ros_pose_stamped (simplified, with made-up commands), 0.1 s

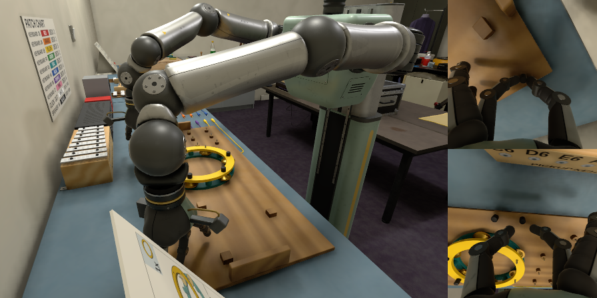R 676 -83 880, 0 -3 -100, 8 -100 3, 25, tips 0 -23 144, 23 103 129, 0 20 146, -23 101 131. L 703 352 854, -3 -2 -100, 71 70 -3, 10, tips 0 16 145, 23 -89 139, 0 -12 147, -23 -89 139. Base. Camera 769 685 1239, -39 -81 -43, -90 44 0
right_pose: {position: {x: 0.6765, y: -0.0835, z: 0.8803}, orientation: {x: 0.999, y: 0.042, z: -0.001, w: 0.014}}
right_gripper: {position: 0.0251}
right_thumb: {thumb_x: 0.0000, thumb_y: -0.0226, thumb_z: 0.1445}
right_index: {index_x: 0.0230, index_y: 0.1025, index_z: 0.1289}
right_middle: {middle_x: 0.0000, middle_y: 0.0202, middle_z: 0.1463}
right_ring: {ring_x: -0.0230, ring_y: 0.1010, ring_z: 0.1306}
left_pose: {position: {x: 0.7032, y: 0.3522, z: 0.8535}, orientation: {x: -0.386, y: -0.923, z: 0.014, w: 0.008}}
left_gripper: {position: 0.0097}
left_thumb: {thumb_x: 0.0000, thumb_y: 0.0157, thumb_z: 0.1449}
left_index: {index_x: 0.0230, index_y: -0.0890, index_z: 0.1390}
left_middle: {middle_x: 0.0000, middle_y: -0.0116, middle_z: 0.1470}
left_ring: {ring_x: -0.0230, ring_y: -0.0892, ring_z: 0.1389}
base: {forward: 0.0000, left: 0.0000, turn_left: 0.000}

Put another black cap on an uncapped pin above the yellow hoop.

right_pose: {position: {x: 0.6763, y: -0.0834, z: 0.8802}, orientation: {x: 0.999, y: 0.042, z: -0.001, w: 0.014}}
right_gripper: {position: 0.0253}
right_thumb: {thumb_x: 0.0000, thumb_y: -0.0225, thumb_z: 0.1445}
right_index: {index_x: 0.0230, index_y: 0.1027, index_z: 0.1287}
right_middle: {middle_x: 0.0000, middle_y: 0.0206, middle_z: 0.1464}
right_ring: {ring_x: -0.0230, ring_y: 0.1032, ring_z: 0.1285}
left_pose: {position: {x: 0.7032, y: 0.3521, z: 0.8535}, orientation: {x: -0.386, y: -0.923, z: 0.014, w: 0.008}}
left_gripper: {position: 0.0000}
left_thumb: {thumb_x: 0.0000, thumb_y: 0.0122, thumb_z: 0.1436}
left_index: {index_x: 0.0230, index_y: -0.0904, index_z: 0.1383}
left_middle: {middle_x: 0.0000, middle_y: -0.0054, middle_z: 0.1447}
left_ring: {ring_x: -0.0230, ring_y: -0.0898, ring_z: 0.1381}
